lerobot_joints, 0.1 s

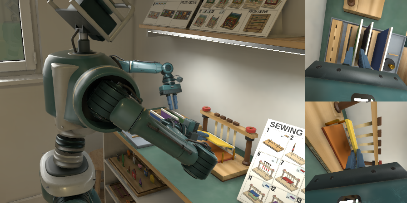R joints 53 20 -89 107 -17 -82 -1, 516 -3 113, 94 8 -34, 34 3 94, 5. L joints 77 56 -81 68 108 -79 -77, 540 345 130, 4 -42 -91, -100 -8 0, 19. Torso joints 448. Base. Camera -128 -950 615, 37 88 -30, 92 -38 2
{"right_j1.pos": 53.2, "right_j2.pos": 20.5, "right_j3.pos": -89.4, "right_j4.pos": 106.8, "right_j5.pos": -16.6, "right_j6.pos": -81.5, "right_j7.pos": -1.4, "right_grip.pos": 5, "left_j1.pos": 77.1, "left_j2.pos": 56.1, "left_j3.pos": -81.0, "left_j4.pos": 68.4, "left_j5.pos": 108.1, "left_j6.pos": -78.9, "left_j7.pos": -76.8, "left_grip.pos": 17, "t1.pos": 447.8, "forward.pos": 0.0, "left.pos": 0.0, "turn_left.pos": 0.0}

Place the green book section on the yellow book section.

{"right_j1.pos": 52.0, "right_j2.pos": 19.7, "right_j3.pos": -90.2, "right_j4.pos": 103.1, "right_j5.pos": -18.6, "right_j6.pos": -79.1, "right_j7.pos": 0.0, "right_grip.pos": 0, "left_j1.pos": 74.8, "left_j2.pos": 55.0, "left_j3.pos": -81.0, "left_j4.pos": 68.5, "left_j5.pos": 107.5, "left_j6.pos": -76.4, "left_j7.pos": -76.6, "left_grip.pos": 17, "t1.pos": 447.8, "forward.pos": 0.0, "left.pos": 0.1, "turn_left.pos": 0.0}
